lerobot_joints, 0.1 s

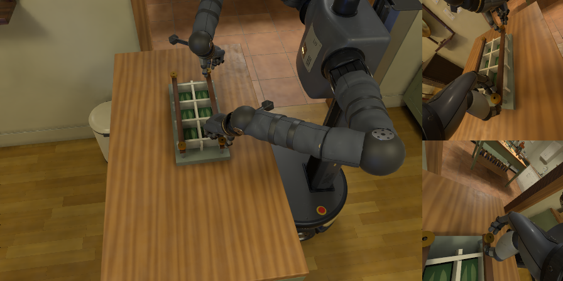R joints 111 6 -114 87 -62 108 7, 458 -63 92, 0 0 -100, -42 -91 0, 33, tips 15 23 124, 23 71 125, 7 71 125, -10 40 66, -22 39 59. L joints -28 110 22 121 118 -41 -27, 436 267 92, 0 0 -100, -55 83 0, 33, tips 15 -22 124, 23 -70 125, 6 -71 125, -10 -41 66, -21 -39 59. Torso joints 646. Base. Camera 512 916 930, -4 -61 -79, -100 7 0
{"right_j1.pos": 111.4, "right_j2.pos": 5.5, "right_j3.pos": -113.9, "right_j4.pos": 86.5, "right_j5.pos": -61.9, "right_j6.pos": 108.0, "right_j7.pos": 7.1, "right_grip.pos": 35, "right_thumb_x.pos": 14.9, "right_thumb_y.pos": 22.7, "right_thumb_z.pos": 124.2, "right_index_x.pos": 23.3, "right_index_y.pos": 70.8, "right_index_z.pos": 125.4, "right_middle_x.pos": 6.6, "right_middle_y.pos": 71.1, "right_middle_z.pos": 125.4, "right_ring_x.pos": -10.2, "right_ring_y.pos": 39.8, "right_ring_z.pos": 65.7, "right_little_x.pos": -21.7, "right_little_y.pos": 39.2, "right_little_z.pos": 59.3, "left_j1.pos": -28.1, "left_j2.pos": 110.4, "left_j3.pos": 22.4, "left_j4.pos": 121.3, "left_j5.pos": 118.4, "left_j6.pos": -40.7, "left_j7.pos": -27.4, "left_grip.pos": 34, "left_thumb_x.pos": 14.5, "left_thumb_y.pos": -22.4, "left_thumb_z.pos": 124.4, "left_index_x.pos": 23.4, "left_index_y.pos": -70.2, "left_index_z.pos": 125.2, "left_middle_x.pos": 6.3, "left_middle_y.pos": -70.8, "left_middle_z.pos": 125.0, "left_ring_x.pos": -10.2, "left_ring_y.pos": -40.5, "left_ring_z.pos": 65.8, "left_little_x.pos": -21.4, "left_little_y.pos": -39.1, "left_little_z.pos": 59.2, "t1.pos": 645.7, "forward.pos": 0.0, "left.pos": 0.0, "turn_left.pos": 0.0}

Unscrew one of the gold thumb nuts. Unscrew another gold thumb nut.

{"right_j1.pos": 109.6, "right_j2.pos": 6.6, "right_j3.pos": -114.4, "right_j4.pos": 80.6, "right_j5.pos": -53.2, "right_j6.pos": 107.7, "right_j7.pos": 21.1, "right_grip.pos": 35, "right_thumb_x.pos": 15.1, "right_thumb_y.pos": 22.6, "right_thumb_z.pos": 124.2, "right_index_x.pos": 23.2, "right_index_y.pos": 71.5, "right_index_z.pos": 125.7, "right_middle_x.pos": 6.6, "right_middle_y.pos": 71.1, "right_middle_z.pos": 125.5, "right_ring_x.pos": -10.3, "right_ring_y.pos": 39.9, "right_ring_z.pos": 65.0, "right_little_x.pos": -21.5, "right_little_y.pos": 39.0, "right_little_z.pos": 59.4, "left_j1.pos": -40.0, "left_j2.pos": 112.0, "left_j3.pos": 33.8, "left_j4.pos": 113.1, "left_j5.pos": 133.3, "left_j6.pos": -51.4, "left_j7.pos": -56.5, "left_grip.pos": 34, "left_thumb_x.pos": 13.8, "left_thumb_y.pos": -22.8, "left_thumb_z.pos": 124.5, "left_index_x.pos": 23.4, "left_index_y.pos": -69.7, "left_index_z.pos": 125.1, "left_middle_x.pos": 6.3, "left_middle_y.pos": -70.1, "left_middle_z.pos": 124.9, "left_ring_x.pos": -10.3, "left_ring_y.pos": -40.5, "left_ring_z.pos": 65.4, "left_little_x.pos": -21.1, "left_little_y.pos": -39.2, "left_little_z.pos": 59.2, "t1.pos": 645.7, "forward.pos": 0.0, "left.pos": 0.0, "turn_left.pos": 0.0}
